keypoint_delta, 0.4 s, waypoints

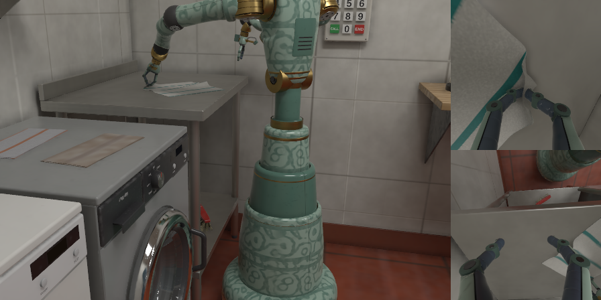R 68 216 2013, -16 99 3, -23 -1 -97, 50, tips 0 -31 96, 0 30 97. L -325 310 1849, -39 92 10, -89 -40 22, 0, tips 0 3 93, 0 -3 96. Camera 1226, 0 31 95, 100 -1 0

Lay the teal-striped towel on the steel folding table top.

R500500500501500504499500496t500500500i500500500 L475499503506503496506502496t500483487i500529473
